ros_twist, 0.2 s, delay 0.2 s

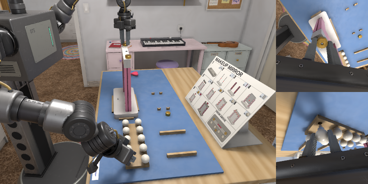R 597 -418 861, 32 48 -82, -84 54 0, 28. L 511 117 1135, 0 -1 -100, 87 -49 0, 25. Base. Camera 672 -888 1386, -8 87 -48, 100 9 0

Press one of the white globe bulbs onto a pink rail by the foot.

right_twist: {linear: {x: -0.083, y: 0.217, z: 0.035}, angular: {x: -0.13, y: -0.66, z: 0.43}}
right_gripper: {position: 0.000}
left_twist: {linear: {x: 0.000, y: 0.000, z: 0.000}, angular: {x: 0.00, y: 0.00, z: 0.00}}
left_gripper: {position: 0.000}
cmd_vel: {linear: {x: 0.000, y: 0.000}, angular: {z: 0.00}}
